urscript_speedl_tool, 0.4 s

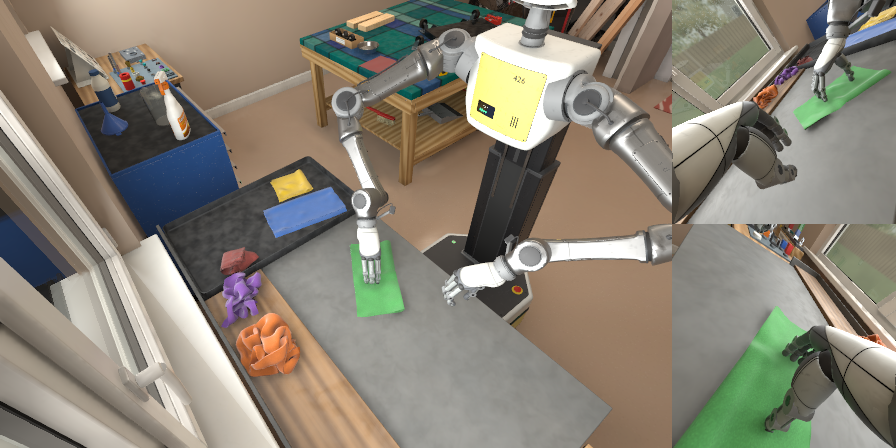R 53 1046 808, 0 100 -2, 1 -2 -100, 95, tips 10 -4 134, 25 107 135, 6 107 135, -11 107 131. L 277 937 613, -18 98 0, 98 18 3, 30, tips 15 -28 134, 25 -74 135, 7 -74 135, -11 -74 131. Base. Camera 1061, -5 72 70, 100 7 0

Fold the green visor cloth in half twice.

speedl(in_tool([0.028, -0.011, -0.002, -0.01, 0.00, 0.43]), a=5) # right
rq_move(24) # right
set_thumb([0.000, -0.006, -0.001]) # right
set_index([0.000, 0.000, 0.000]) # right
set_middle([0.003, -0.005, -0.002]) # right
set_ring([0.000, 0.000, 0.000]) # right
speedl(in_tool([0.000, 0.000, 0.000, 0.00, 0.00, 0.00]), a=5) # left
rq_move(179) # left
set_thumb([0.000, 0.000, 0.000]) # left
set_index([0.000, 0.000, 0.000]) # left
set_middle([0.000, 0.000, 0.000]) # left
set_ring([0.000, 0.000, 0.000]) # left
set_base([0.000, 0.000, 0.000])
